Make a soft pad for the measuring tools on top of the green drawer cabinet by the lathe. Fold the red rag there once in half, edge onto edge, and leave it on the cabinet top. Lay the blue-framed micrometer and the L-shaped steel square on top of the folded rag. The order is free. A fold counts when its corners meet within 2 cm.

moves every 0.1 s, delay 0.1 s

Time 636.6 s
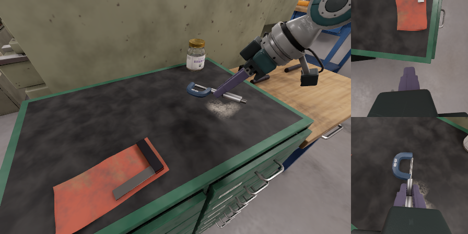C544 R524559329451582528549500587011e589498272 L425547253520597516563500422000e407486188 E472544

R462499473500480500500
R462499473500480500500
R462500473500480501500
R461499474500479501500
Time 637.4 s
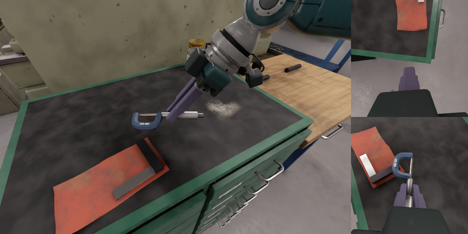C544 R495559309443582499498500600011e575505277 L425547253520597516563500422000e407486188 E472544

R461499473500480500500
R462499473500480501500
R462499473500480501500
R462499473500480500500
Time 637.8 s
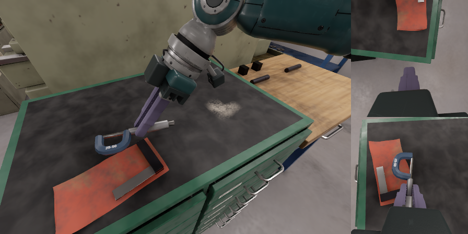C544 R480559298446583483470500595011e561507280 L425547253520597516563500422000e407486188 E472544

R463500474500481500500
R468505478499484501500
R475512483499487501500
R485519490500492500500
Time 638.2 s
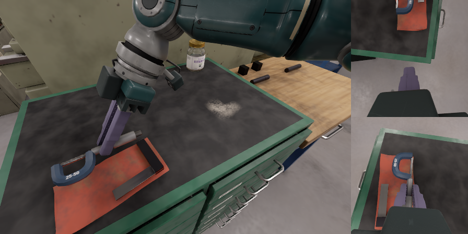C544 R466561289452582470447500585011e545507280 L425547253520597516563500422000e407486188 E472544

R492522495501496500500
R498521498
R499517500
R500511501
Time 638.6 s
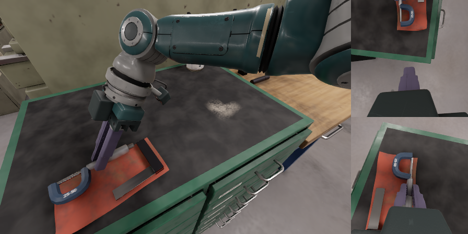C544 R462570287454583468443499582011e536507277 L425547253520597516563500422000e407486188 E472544

R500506501
hold
R500500500
hold
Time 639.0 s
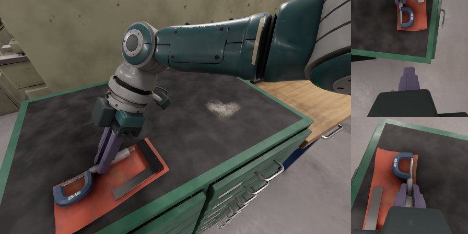C544 R462572287454583468443499582011e535508277 L425547253520597516563500422000e407486188 E472544

hold
R500500500499500500514
hold
hold
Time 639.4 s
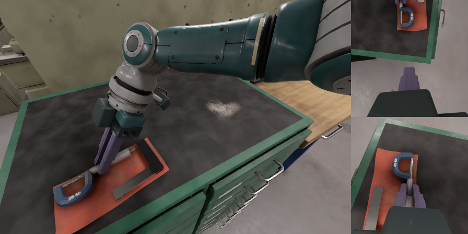C544 R463572287454583468443500582011e535508277 L425547253520597516563500422000e407486188 E472544

hold
hold
hold
R500500500
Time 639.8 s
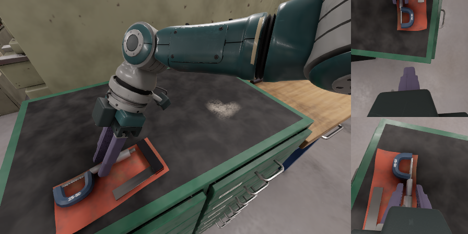C544 R462572287454582468443500582025e535508277 L425547253520597516563500422000e407486188 E472544

hold
hold
R500496500500500500515 L500500500500500500540
R500491500 L500500500500500500540
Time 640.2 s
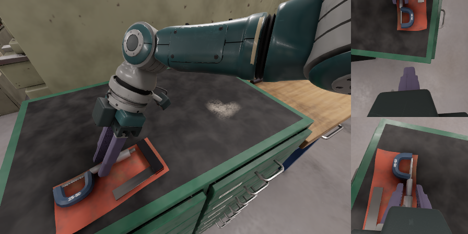C544 R462571287454582468443500582025e535508277 L425547253520597516563500422000e407486188 E472544

R501484500 L500500500500500500540
R501477501501500500500 L500500500500500500540
R504470503 L500500500500500500540
R508465506502499498500 L500500500500500500540
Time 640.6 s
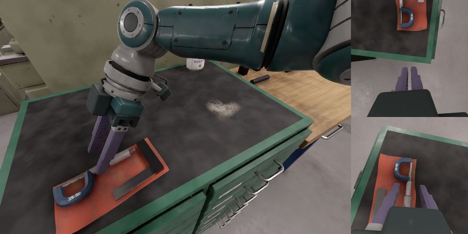C544 R463563287454583469443499582040e539506279 L425547253520597516563500422015e407486188 E472544

R514462510503499496500 L500500500500500500540
R519460514504500494500 L500500500500500501540
R522461515504500494500e513479517 L500500500500500501540
R521466514503500494500 L500500500500500500538
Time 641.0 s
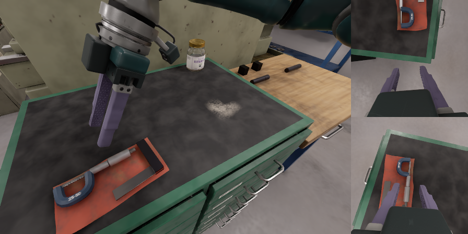C544 R469549292458587473443498582040e543502283 L425547253519597516563500422046e407486188 E472544

R516475511502500495500
R510483507501500497500
R505492503
R502497501
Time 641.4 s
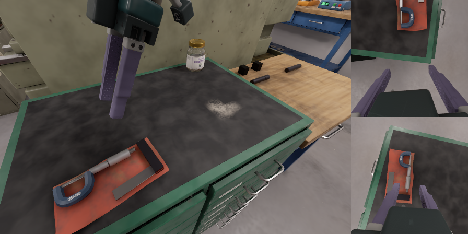C544 R475539295463590475443499582040e546496288 L425547253519597516563500422080e407486188 E472544

hold
hold
hold
hold
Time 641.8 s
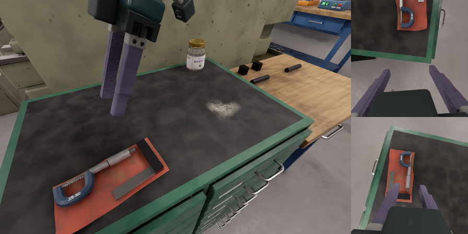C544 R475539296463590475443499582040e547495288 L425547253519597516563500423080e407486188 E472544

hold
hold
hold
hold
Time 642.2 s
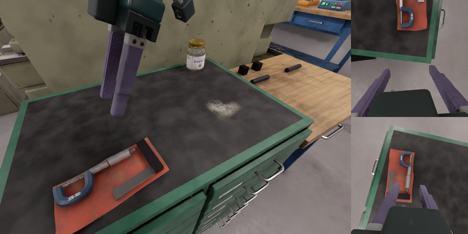C544 R475539296463590475443499582040e547495288 L425547253519597516563500422080e407486188 E472544

hold
hold
hold
hold
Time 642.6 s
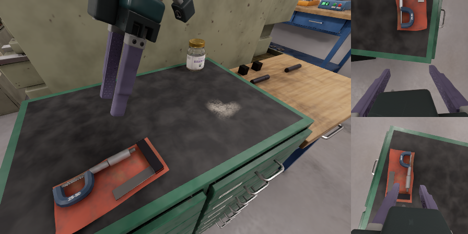C544 R475539296463590475443499582040e547495288 L425547253519597516563500422080e407486188 E472544

hold
hold
hold
hold
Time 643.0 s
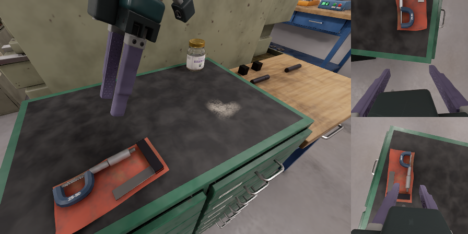C544 R475539296463590475443499582040e547495288 L425547253519597516563500422080e407486188 E472544

done
